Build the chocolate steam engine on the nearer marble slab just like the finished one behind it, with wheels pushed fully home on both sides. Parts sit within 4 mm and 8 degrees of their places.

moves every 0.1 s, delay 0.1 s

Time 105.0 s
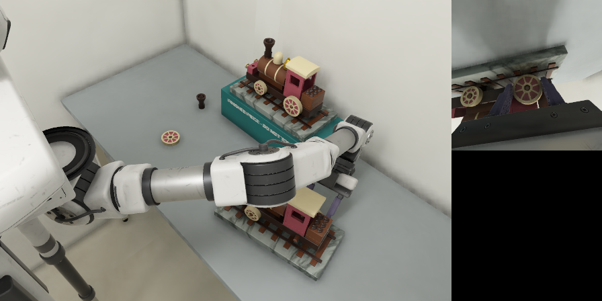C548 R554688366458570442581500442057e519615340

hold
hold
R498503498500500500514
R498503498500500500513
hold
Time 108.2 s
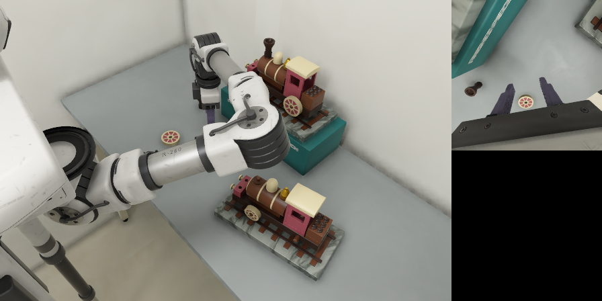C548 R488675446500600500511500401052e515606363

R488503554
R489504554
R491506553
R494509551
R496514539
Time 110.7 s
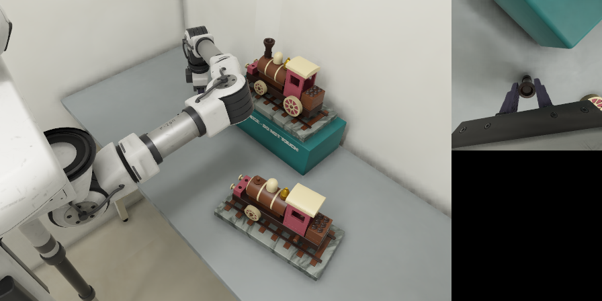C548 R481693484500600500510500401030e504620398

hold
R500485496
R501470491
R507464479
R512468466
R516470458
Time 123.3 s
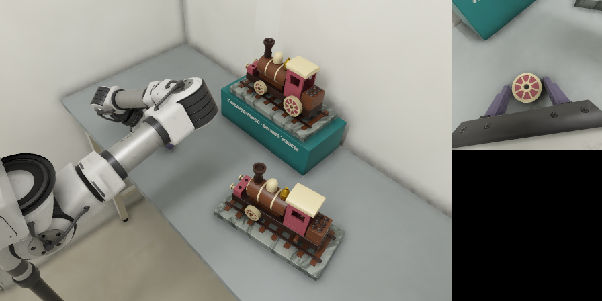C548 R459698444570571507510500401060e483618391

hold
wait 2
R502486498
R504472494500502501500
R508466485499510506500
R512467475498517510500
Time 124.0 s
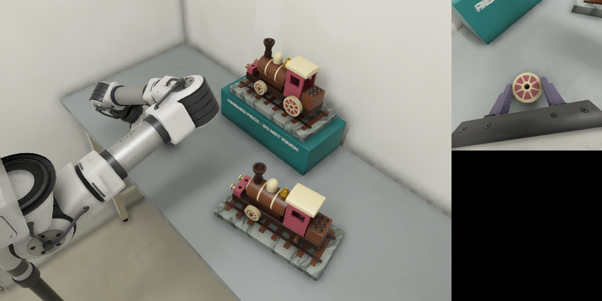C548 R460691442569572505508500400056e486613387

R515465469498522513500
R517463465498525515500e518476458
R519461465499526516500e515468453
R520460466501526515500
R522461465503526515500
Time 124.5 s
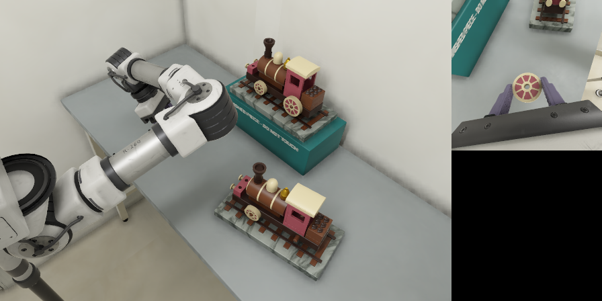C548 R468673427548586481471495404056e494603369

R523463463504526515500
R524467462505526515500
R524473461506527515500
R525481458508527515500e507510430
R526488456509527514500
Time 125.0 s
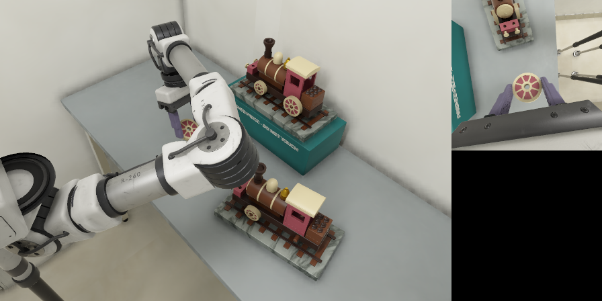C548 R481654405507597476429488431056e502600328

R526495456510526512500e492509426
R526499458510525511500e483504427
R528500459511525510500
R530500459512525509500
R531504459514526508500
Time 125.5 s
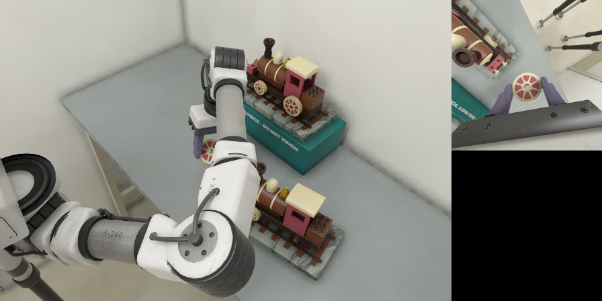C548 R494652385481598497408481464056e496605297

R531509460514526506500
R530516461515526505500e467537445
R530523462515526504500
R528529465515526502500
R526534468515526501500
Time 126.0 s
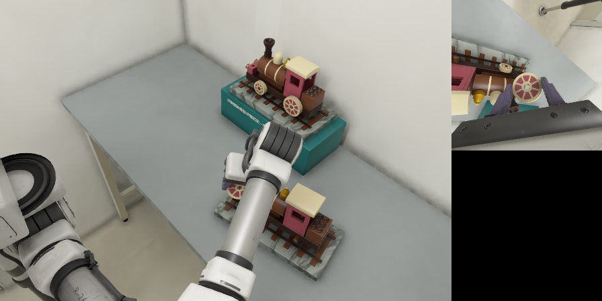C548 R512660361479590538404474509056e476627262

R525536471516525499500
R526537472516525498500e456549475
R527537471515525497500
R528536471514524496500
R527529479512521496500e467540495
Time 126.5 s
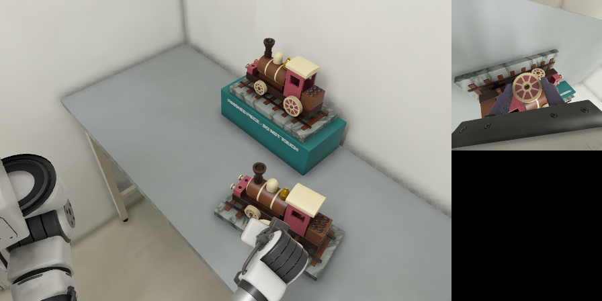C548 R525678347502576564414468540056e457647250

R525521490509517496500
R523512505504510498500
R520505515501503499500
R513502514
R505501506
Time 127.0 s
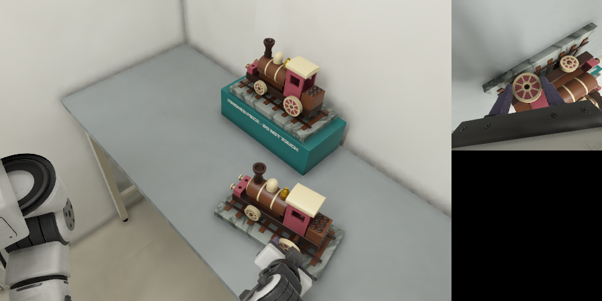C548 R538687345523566571424466556056e451659251

R501500501
R500500501
hold
hold
hold
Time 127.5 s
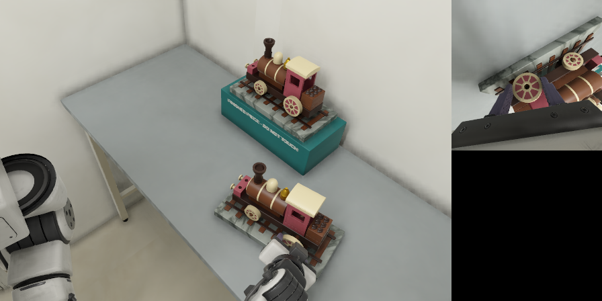C548 R539688346523566571424466556056e453659251

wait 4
R501499501501500500500
R502498502502501499500
R504498504
R506499506
R507500508
R506500507
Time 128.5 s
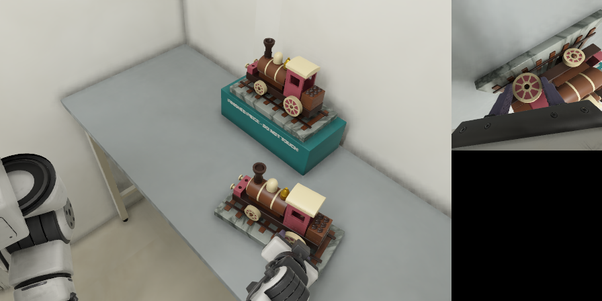C548 R541687348524565572424466556056e455660252

R505501507
R504501505
R502501503
hold
R502500502
hold
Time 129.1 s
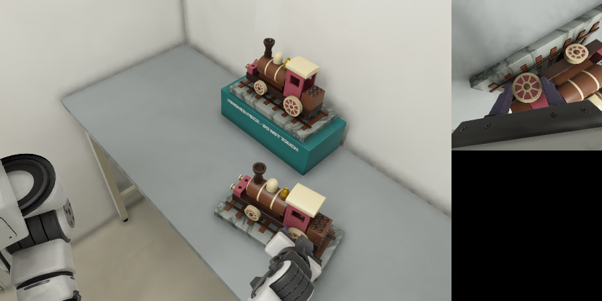C548 R543687350524565572425466556056e458659253

R502501502501500499514
hold
hold
hold
hold
hold
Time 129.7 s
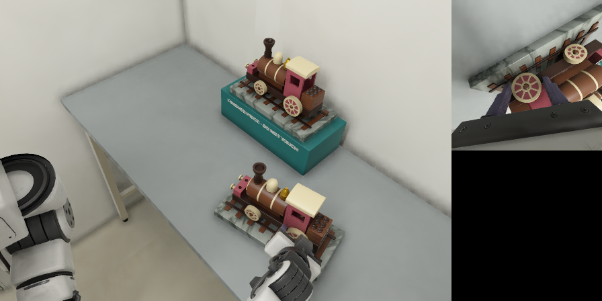C548 R542687351524565572424466556070e458659253

R502501502
hold
hold
R496493493
R490484482
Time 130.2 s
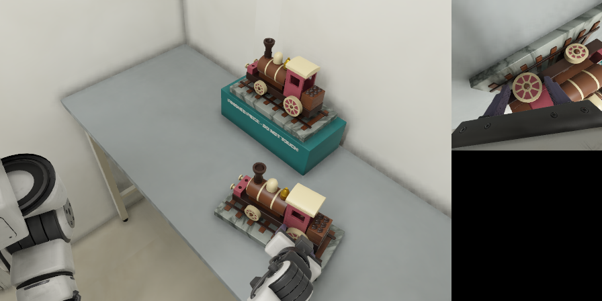C548 R543687350524565572425466556070e458659253

R491478469e480496490
R497477463
R501481465
R502486473
R501493485
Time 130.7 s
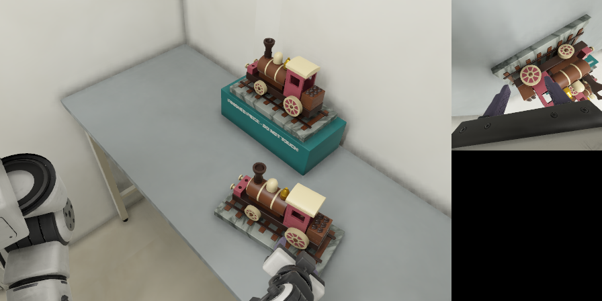C548 R540677335524565572424466556070e449656249

R500498495
hold
hold
hold
hold
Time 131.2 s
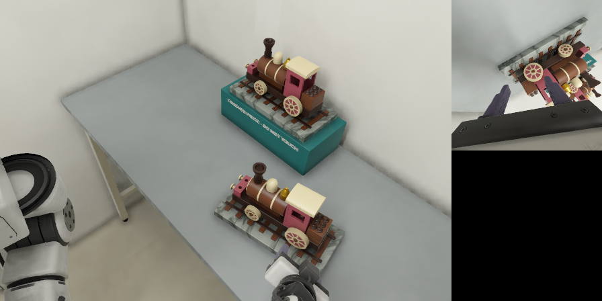C548 R540675331524565572424466556070e448656248

hold
hold
hold
hold
hold
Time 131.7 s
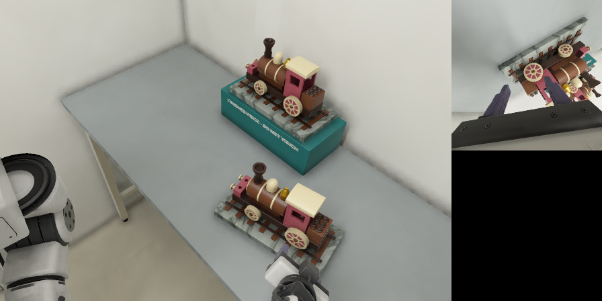C548 R540675332524565572424466556070e448656248

done
